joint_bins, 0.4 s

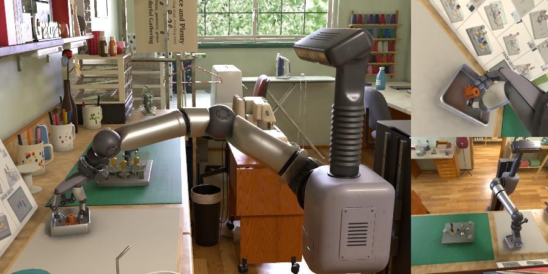R joints 126 20 40 62 -61 -47 31, 675 -139 39, 0 0 -100, 100 -1 0, 32, tips 13 17 105, 20 62 105, 6 62 106, -9 34 53. Torso joints 647. Base. Camera 414 961 496, -6 -97 -23, -100 6 0

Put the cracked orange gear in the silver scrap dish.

130 127 131 122 131 121 123 104 128 128 128 128 128 128 128 128 128 128 128 129 128 128 128 128
